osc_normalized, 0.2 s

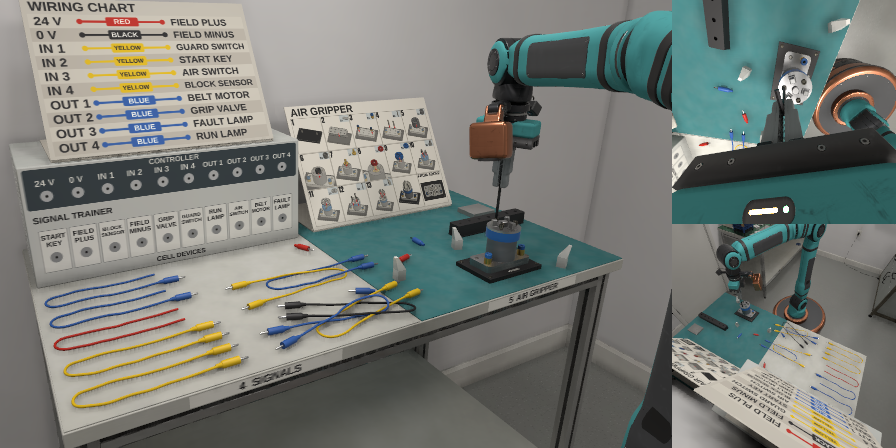R 610 -14 178, 0 0 -100, -70 -72 0, 4. Base. Camera -397 497 485, 92 -17 -35, -17 -98 2

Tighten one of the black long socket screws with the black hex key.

[-0.002, 0.000, -0.010, 0.000, 0.000, 0.000, 0.99, 0.000, 0.000, 0.000]
